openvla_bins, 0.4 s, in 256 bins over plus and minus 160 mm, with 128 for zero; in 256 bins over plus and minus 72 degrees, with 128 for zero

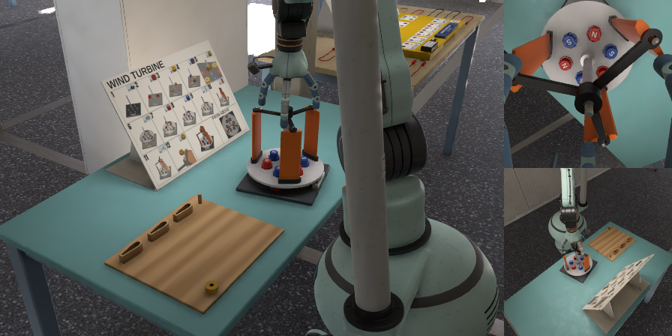R 86 -145 1258, 0 86 51, 15 -50 85, 139, tips 0 -78 148, 67 39 147, -67 39 147. Base. Camera 713, 0 -86 -50

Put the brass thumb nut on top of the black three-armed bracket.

126 106 112 128 127 127 189 128 135 128 117 122 128 138 122 128 128 128 128
